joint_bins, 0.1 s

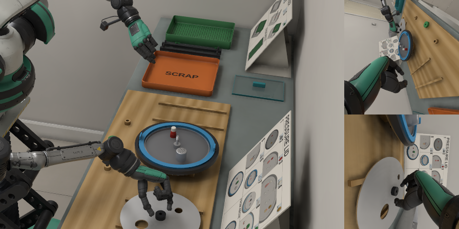R joints 87 59 -96 104 30 -51 19, 607 -272 54, 39 -51 -77, 79 61 -1, 24, tips 15 19 124, 15 74 125, 7 44 74, -10 40 66, -22 39 59. L joints 41 107 -31 127 119 -35 -74, 461 301 215, 63 13 -77, -19 98 0, 7, tips 15 -31 124, 15 -63 125, 7 -43 74, -10 -40 66, -21 -39 59. Torso joints 254. Base. Camera 781 -1453 1149, -11 83 -55, 98 17 6

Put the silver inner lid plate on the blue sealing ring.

125 128 128 127 124 130 131 65 128 128 128 128 128 128 128 128 128 128 128 128 128 128 128 128 128 128 128 128 128 128 20 128 128 128 128 128 128 128 128 128 128 128 128 128 128 128 128 128 128 128
